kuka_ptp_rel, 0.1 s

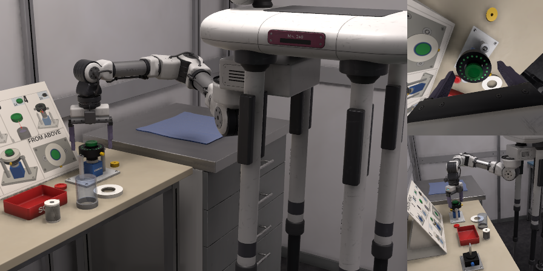R joints 40 101 -81 114 -76 93 -57, 656 139 107, 0 1 -100, -74 -67 0, 97. Torso joints 594. Base. Camera -526 1405 644, 51 -81 -29, -85 -53 0

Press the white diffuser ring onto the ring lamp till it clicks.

PTP_REL {A1 -1.02, A2 0.63, A3 0.67, A4 2.59, A5 1.01, A6 -0.45, A7 3.71}
GRIP(108.3)
